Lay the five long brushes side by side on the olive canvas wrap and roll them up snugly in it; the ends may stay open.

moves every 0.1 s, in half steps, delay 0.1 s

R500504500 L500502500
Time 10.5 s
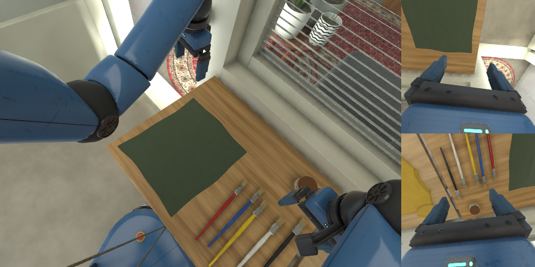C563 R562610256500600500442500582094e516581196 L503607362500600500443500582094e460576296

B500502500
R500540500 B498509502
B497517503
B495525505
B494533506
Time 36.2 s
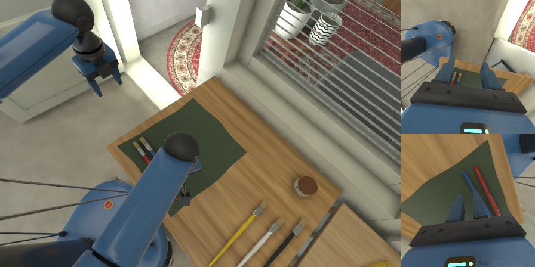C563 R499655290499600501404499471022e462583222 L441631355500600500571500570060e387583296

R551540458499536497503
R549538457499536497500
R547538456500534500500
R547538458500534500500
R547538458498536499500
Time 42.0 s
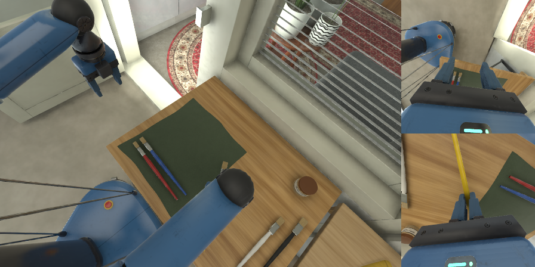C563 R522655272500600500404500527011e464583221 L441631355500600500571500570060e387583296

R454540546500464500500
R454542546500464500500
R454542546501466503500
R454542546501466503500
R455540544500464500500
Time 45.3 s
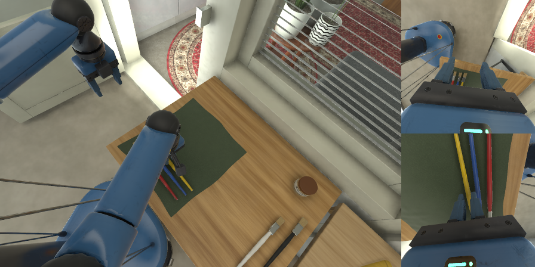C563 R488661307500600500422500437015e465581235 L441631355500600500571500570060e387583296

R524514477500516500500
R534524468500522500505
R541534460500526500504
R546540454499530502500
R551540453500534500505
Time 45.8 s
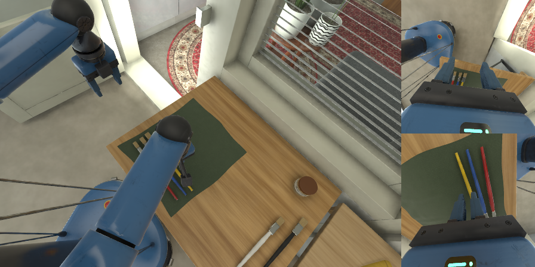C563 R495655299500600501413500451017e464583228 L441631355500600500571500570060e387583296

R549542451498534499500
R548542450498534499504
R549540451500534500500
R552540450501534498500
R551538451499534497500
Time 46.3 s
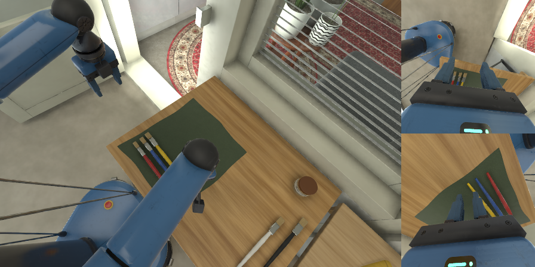C563 R509655286499600501402499482023e464583223 L441631355500600500571500570060e387583296

R551536451498534499500
R551538451498534499500
R552540450500534500505
R550542449500534500500
R550540449498534499500
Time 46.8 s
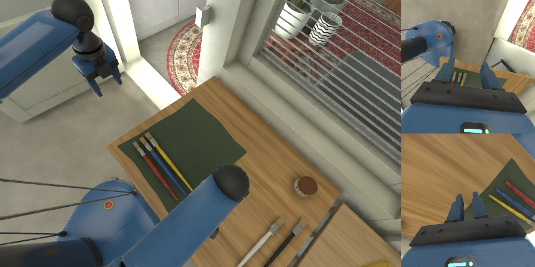C563 R523655272499600501401499514023e464583221 L441631355500600500571500570060e387583296

R552540450499534497500
R552542450499534497500
R550540449500534500500
R549538451500534500500
R549540451498534499503
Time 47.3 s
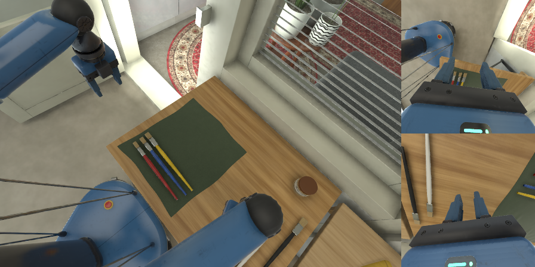C563 R536656258500600501411499546028e468583222 L441631355500600500571500570060e387583296

R549540451498534499500
R548540454500532500500
R544542459500528500500
R537548465498524499497
R528554472498518499500
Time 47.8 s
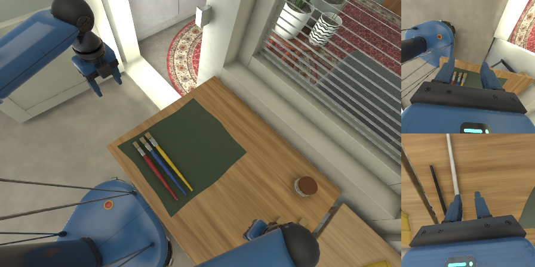C563 R550656245500600501429499570031e477582222 L441631355500600500571500570060e387583296

R520560482498512499500
R511564489500508500500
R504564495
R501566498
R500566500
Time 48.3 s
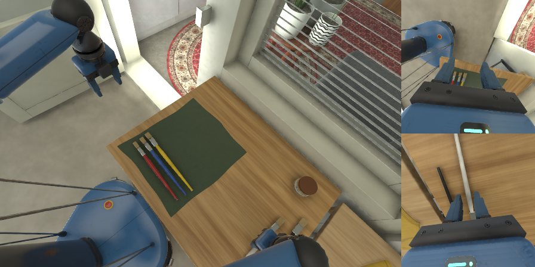C563 R554662241500600501437499578028e482580223 L441631355500600500571500570060e387583296

R501562498
R500558500500500500503
R500552500
R500546500
hold
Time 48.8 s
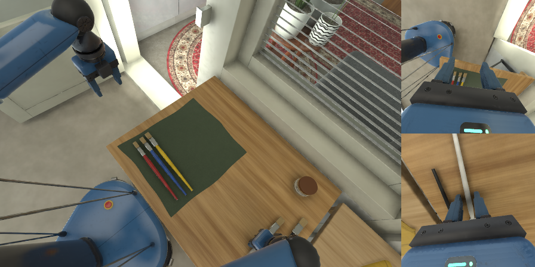C563 R554668241500600501437499578028e485579223 L441631355500600500571500570060e387583296

R500538500501500498503
R500538500500500500497
hold
hold
R500540500500500500497
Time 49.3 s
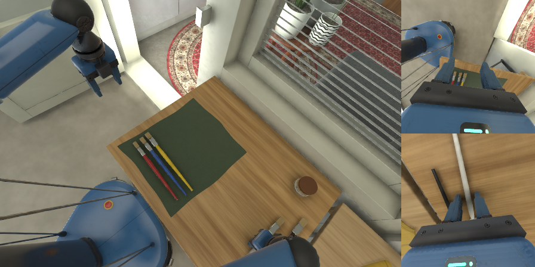C563 R554668241500600501437499578028e485579223 L441631355500600500571500570060e387583296

hold
R500540500500500500497
hold
R500538500501500498497
hold
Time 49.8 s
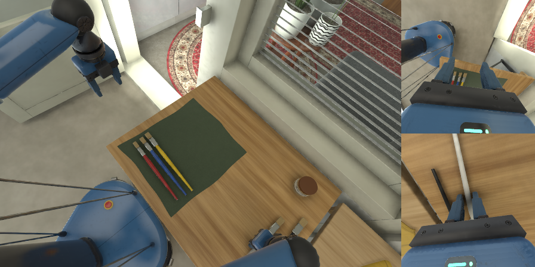C563 R554668241500600501437499578022e486579223 L441631355500600500571500570060e387583296

R498540499500500500497
hold
R500540500500500500497
hold
R500540500500500500497
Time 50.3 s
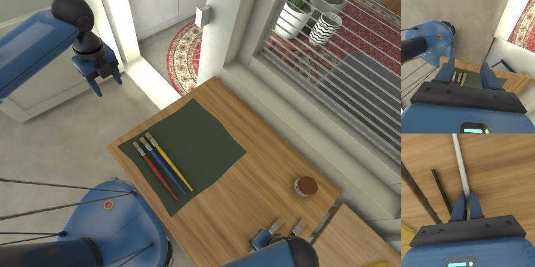C563 R554668241500600501437499578013e485579223 L441631355500600500571500570060e387583296

hold
R500540500500500500497
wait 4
R500534500
R498526499
R497518501500498500500
R494512504
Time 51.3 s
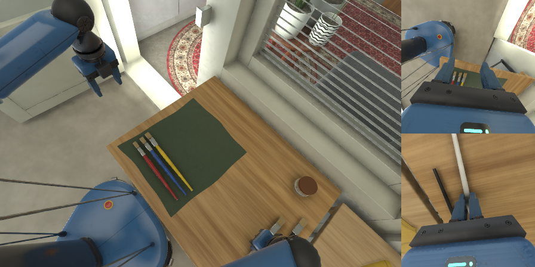C563 R554666241500600501437499578011e484580223 L441631355500600500571500570060e387583296

R489506511500494500500
R482504519500488500500
R473508530500482500500
R465514540500476500500
R456524547499470502500
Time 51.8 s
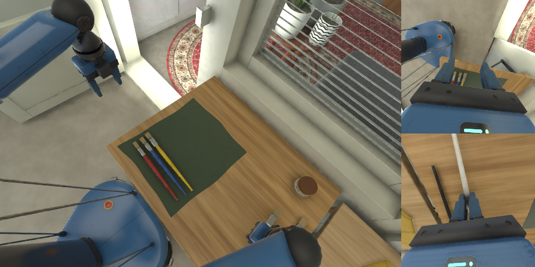C563 R549657246501600501429500570011e477581222 L441631355500600500571500570060e387583296

R450532551499466502500
R449538553500464500500
R448540555500462500500
R449540557502462501500
R448540557502464501500
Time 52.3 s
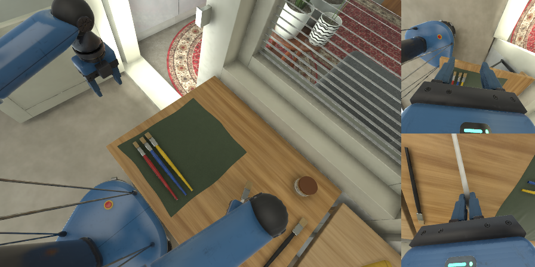C563 R536655261500600500409500542011e470583222 L441631355500600500571500570060e387583296

R448540557500464500500
R448538557500464500500
R448538557502464501500
R449538557502464501500
R452540556502464501500
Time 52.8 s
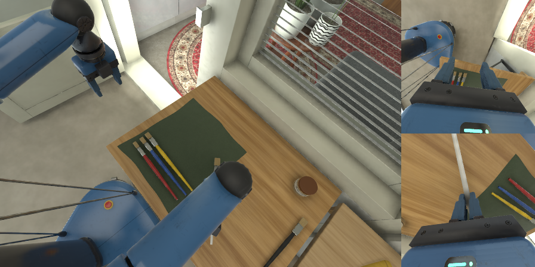C563 R522655276500600500400500509011e466583223 L441631355500600500571500570060e387583296

R451542558501464503500
R449540557499462502500
R449538557500462500500
R448538555502464501500
R449540553502464501500
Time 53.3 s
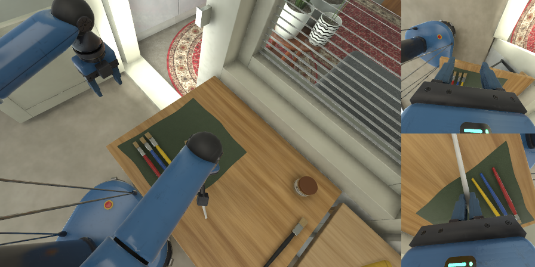C563 R508655292500600500404500473011e466583227 L441631355500600500571500570060e387583296

R449540553500464500500
R451540554500464500500
R455546549501468503500
R462554543501474503500
R470562531500480500500
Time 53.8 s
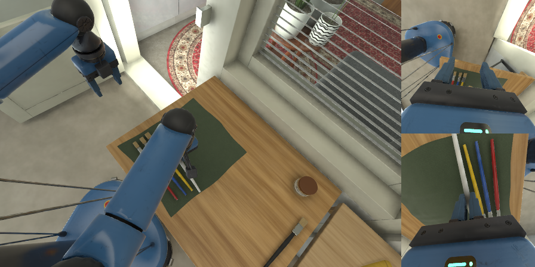C563 R495656306499600500417499444011e466581235 L441631355500600500571500570060e387583296

R479566522500486500500
R489566513502492501500
R496566505502496501500
R499564502
R500560500
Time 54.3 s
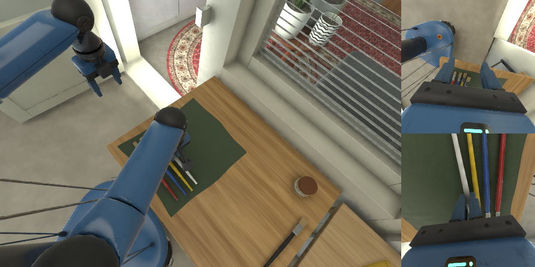C563 R492664311499600500423500436011e467580241 L441631355500600500571500570060e387583296

R501556498
R501550498
hold
hold
R499550497
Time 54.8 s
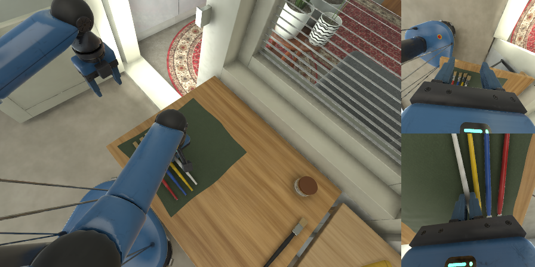C563 R492666311499600500423500436011e468579242 L441631355500600500571500570060e387583296

hold
hold
R499546497500500500505
R499540497500500500504
R501536498
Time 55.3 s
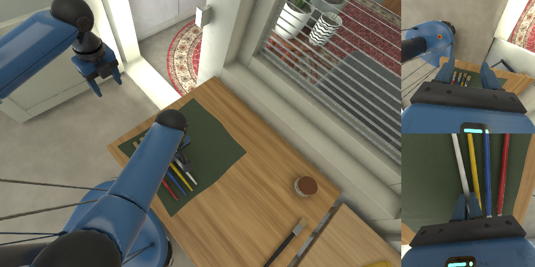C563 R492666311499600500423499436011e468579242 L441631355500600500571500570060e387583296

R500530500
R500520500
R499512497
R504510495500502500500
R510512491500506500500
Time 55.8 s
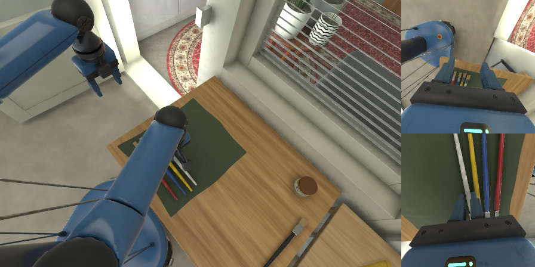C563 R492661310499600500423500436015e467580240 L441631355500600500571500570060e387583296

R519514484500512500500
R529520475500516500505
R539528466500522500500
R547536458500526500504
R556538451500530500500
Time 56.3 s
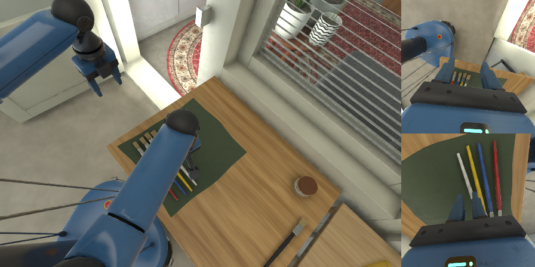C563 R499656304499600501414500449020e467581234 L441631355500600500571500570060e387583296

R564538446498534499500
R565542444498534499500
R562542445500534500504
R560540446500534500500
R559538448498534499506
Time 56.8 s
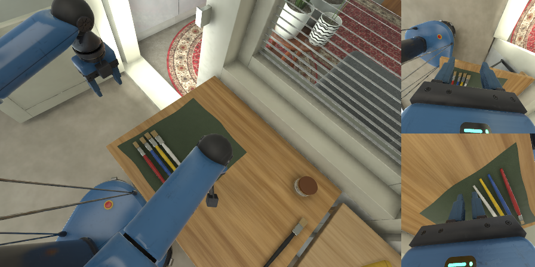C563 R516656289499600501402499478019e468582229 L441631355500600500571500570060e387583296

R561538449499534497500
R562538447499534497500
R562538445498534499500
R564538446500534500500
R564538446500534500500
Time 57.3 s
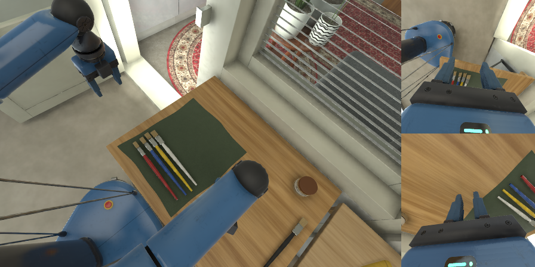C563 R533655274499600501401499511025e472582227 L441631355500600500571500570060e387583296

R562540447498534499500
R562540447498532499500
R562538447499532497500
R562538447500534500500
R561540449500534500500
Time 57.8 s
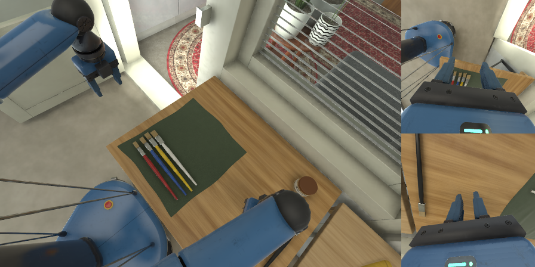C563 R550655259500600501409499542025e480581227 L441631355500600500571500570060e387583296

R561540449498534499500
R559540448498534499500
R556540451500532500500
R550542455500528500500
R542548463499524497500
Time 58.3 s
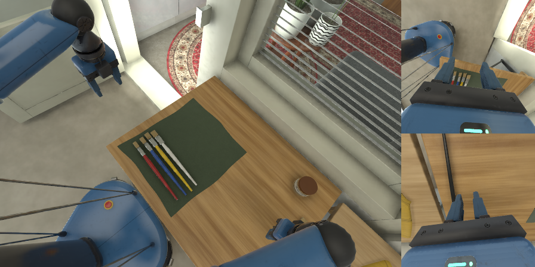C563 R566656246499600501427499568025e492577226 L441631355500600500571500570060e387583296

R535554471499518497500
R523562481500512500500
R513566488500508500500
R506568496
R503568499
